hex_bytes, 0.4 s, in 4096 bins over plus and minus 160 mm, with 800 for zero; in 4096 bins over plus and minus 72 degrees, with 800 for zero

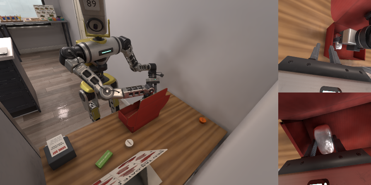R 117 724 708, 2 100 -3, -76 0 -64, 51. L 172 633 825, 15 81 -57, -79 -25 -57, 30. Base. Camera 1567, 5 61 79, 100 -8 0

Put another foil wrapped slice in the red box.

8008008008008008005F7800800800800800800BA9800800800
